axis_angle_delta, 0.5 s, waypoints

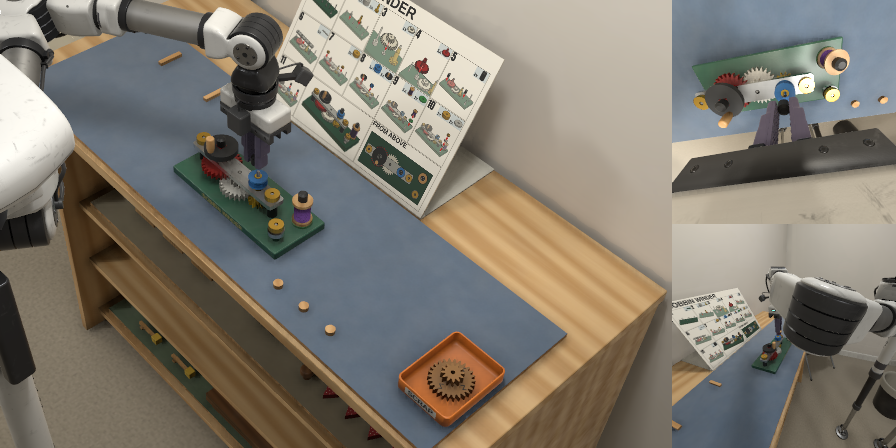R 637 -45 129, 0 0 -100, 0 -100 0, 15. Base. Camera -184 -929 1235, 53 45 -72, 69 -72 5

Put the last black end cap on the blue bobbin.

position: 0.3 -0.1 -1.6; rotation: 0.30 -0.68 0.66 0.4; gripper: 0.8
base: -0.1 0.0 0.0
